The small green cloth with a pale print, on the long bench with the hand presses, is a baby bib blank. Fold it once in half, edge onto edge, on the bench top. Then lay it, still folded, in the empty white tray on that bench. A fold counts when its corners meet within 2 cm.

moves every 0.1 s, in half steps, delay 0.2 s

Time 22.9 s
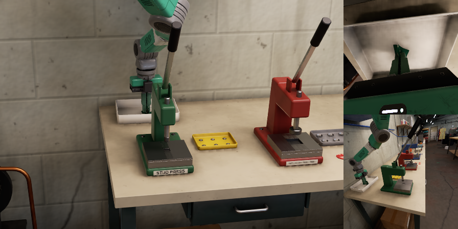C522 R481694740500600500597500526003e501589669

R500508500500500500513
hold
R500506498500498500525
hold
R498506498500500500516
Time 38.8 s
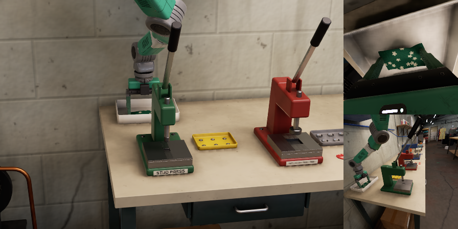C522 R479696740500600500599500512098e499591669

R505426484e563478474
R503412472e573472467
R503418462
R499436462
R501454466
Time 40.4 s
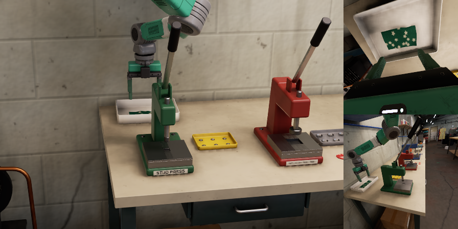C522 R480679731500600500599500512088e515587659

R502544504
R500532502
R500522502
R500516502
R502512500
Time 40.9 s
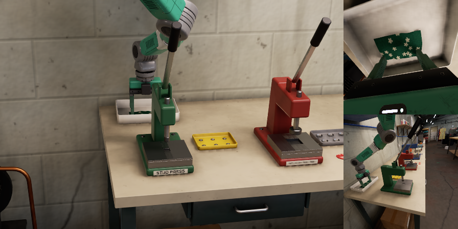C522 R481694733499600500599501512080e506592662

R500508500500500500504
hold
hold
hold
R498506498500498500505
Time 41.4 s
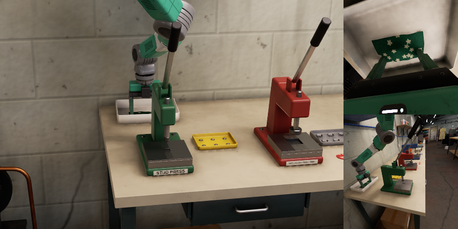C522 R481696733500600500599500512084e505592663

hold
R500506498500498502506
hold
R500506496498502500500
hold
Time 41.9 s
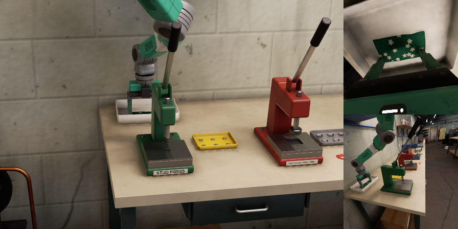C522 R481696733500600500599500513094e505592663

hold
hold
R500484496500500500503
R500460496500500500504
R500430496e544474488
R496414490e553468484
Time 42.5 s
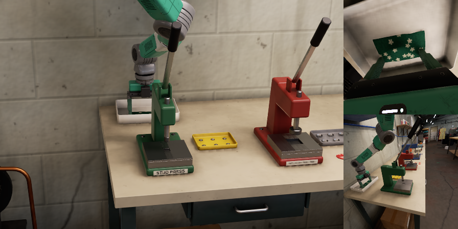C522 R480695733500600500599500512096e506592662

R497418486e547472482
R495434484e535480483
R497452486e524486487
R498466488498500502503e518490491
R498482494
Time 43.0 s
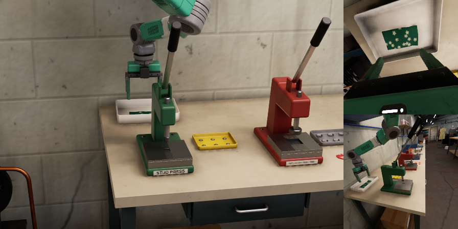C522 R480674730500600501599500512098e518585657

hold
R498500500500500500500
hold
hold
hold
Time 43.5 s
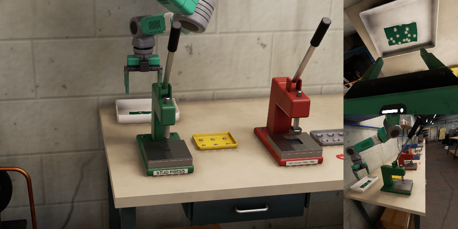C522 R479671729499600500599501512101e519584657

hold
hold
hold
hold
hold
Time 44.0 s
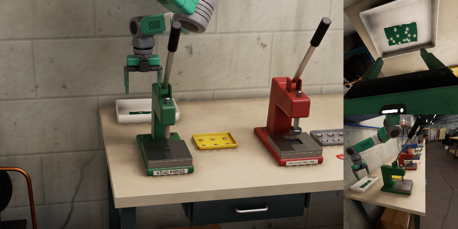C522 R479671729499600500599501512101e519584657

done
